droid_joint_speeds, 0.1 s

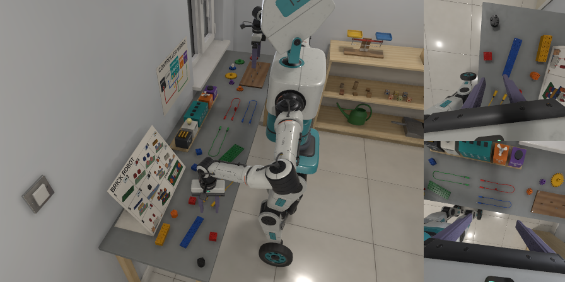R joints 94 96 -65 128 -72 112 -145, 270 -410 1096, 0 0 -100, 0 -100 0, 128. L joints 79 95 -104 116 80 -67 -54, 304 464 845, 0 0 -100, 97 23 0, 52. Torso joints 402. Base. Camera 66 1166 1897, 22 -71 -67, -96 -27 -3

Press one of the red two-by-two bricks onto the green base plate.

[0.00, 0.01, 0.00, 0.00, 0.00, 0.00, 0.00, 0.00, -0.22, 0.16, -0.16, -0.41, 0.13, 0.45, -0.89, 0.60, 0.000, 0.000, 0.000, 0.00]
